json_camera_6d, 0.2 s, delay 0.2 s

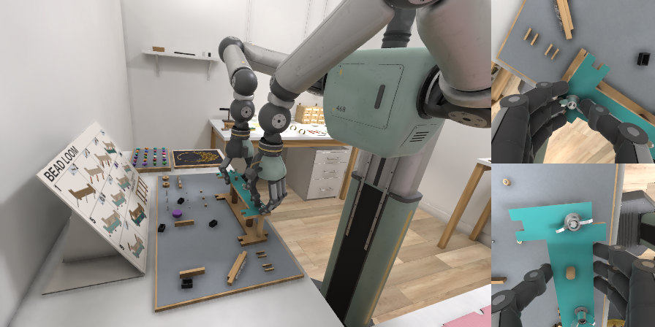R -29 53 796, -8 93 37, 93 -6 37, 45, tips 0 -32 145, 23 30 147, 0 30 146, -23 31 147. L 47 109 634, -9 92 37, -78 -30 55, 14, tips 0 17 145, 23 -14 146, 0 -15 147, -23 -14 147. Camera 456, 9 -93 -37
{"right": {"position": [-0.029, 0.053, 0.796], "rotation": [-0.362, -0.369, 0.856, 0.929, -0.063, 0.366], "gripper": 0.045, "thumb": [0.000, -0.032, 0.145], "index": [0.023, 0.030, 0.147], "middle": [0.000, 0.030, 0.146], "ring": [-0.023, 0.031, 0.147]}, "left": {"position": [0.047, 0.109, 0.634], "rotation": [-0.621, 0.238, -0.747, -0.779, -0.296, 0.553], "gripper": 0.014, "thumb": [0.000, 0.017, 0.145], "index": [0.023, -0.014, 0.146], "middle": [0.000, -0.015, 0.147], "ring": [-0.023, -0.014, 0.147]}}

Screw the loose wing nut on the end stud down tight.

{"right": {"position": [-0.029, 0.055, 0.797], "rotation": [-0.362, -0.369, 0.856, 0.929, -0.063, 0.365], "gripper": 0.030, "thumb": [0.000, -0.029, 0.145], "index": [0.023, 0.029, 0.146], "middle": [0.000, 0.029, 0.146], "ring": [-0.023, 0.029, 0.146]}, "left": {"position": [0.047, 0.109, 0.634], "rotation": [-0.661, 0.223, -0.716, -0.745, -0.307, 0.592], "gripper": 0.012, "thumb": [0.000, 0.016, 0.145], "index": [0.023, -0.014, 0.147], "middle": [0.000, -0.014, 0.147], "ring": [-0.023, -0.015, 0.146]}}
